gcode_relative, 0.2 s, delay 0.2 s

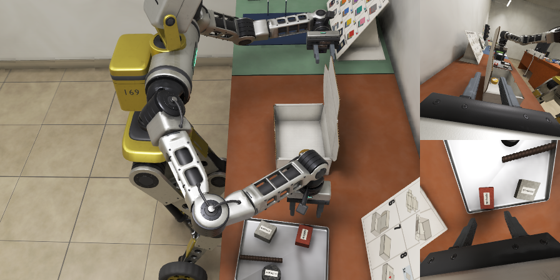R 428 -320 94, 0 0 -100, -100 6 0, 61. L 519 229 201, 1 -100 -9, -100 -1 -1, 40. Base. Camera 298 -1066 1221, -11 67 -74, 99 8 -7

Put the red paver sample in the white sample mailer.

T1 G91 G1 X-0.3 Y-8.5 Z-21.7 A0.0 B0.0 C-2.5 S61.3
